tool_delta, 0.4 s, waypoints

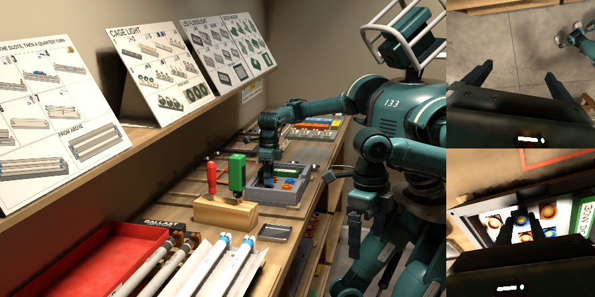R 143 613 1653, -1 100 0, 33 0 95, 33. L 286 492 945, 1 100 0, 62 0 78, 110. Base. Camera 675, -1 29 96, 100 2 0

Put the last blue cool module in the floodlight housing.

R499499503500500500467 L500500500 B500500500
